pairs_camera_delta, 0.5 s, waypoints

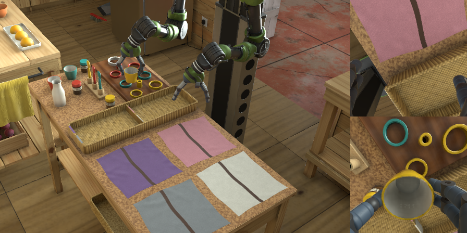R -205 -209 1933, -4 79 61, 98 -7 16, 56, tips 0 -38 145, 12 34 147, -12 35 147. L 70 -82 1831, -8 80 60, -99 -2 -12, 126, tips 0 75 145, 12 -74 147, -12 -74 147. Base. Camera 1183, 3 -79 -61

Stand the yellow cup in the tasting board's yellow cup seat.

R: position x=+104 y=-21 z=+93 rotation rx=+0.2 ry=+0.2 rz=-0.2 grip=-15 thumb thumb_x=+0 thumb_y=+11 thumb_z=-1 index index_x=+0 index_y=-9 index_z=-1 middle middle_x=+0 middle_y=-9 middle_z=-1 | L: position x=+0 y=+0 z=+0 | base forward=+0 left=+0 turn_left=+0.0
